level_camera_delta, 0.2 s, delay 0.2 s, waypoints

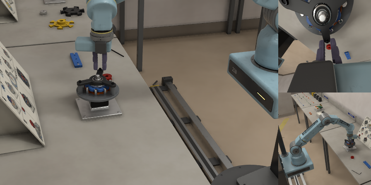R -96 627 1262, 0 100 -1, -100 0 3, 14. Base. Camera 743, 1 49 87, 100 -2 0

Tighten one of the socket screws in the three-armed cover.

R499500504500432500500 B500500500
